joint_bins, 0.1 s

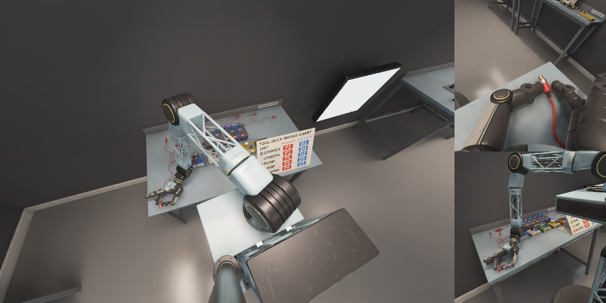R joints -18 79 13 105 77 48 -106, 370 461 858, -49 72 -48, 73 65 23, 17, tips 0 14 164, 30 124 157, 0 54 179, -30 126 155. Torso joints 753. Camera 3 176 1890, 49 -21 -85, -40 -92 0

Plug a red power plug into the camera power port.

128 128 128 128 128 128 128 47 128 128 128 128 128 128 128 128 128 128 128 128 128
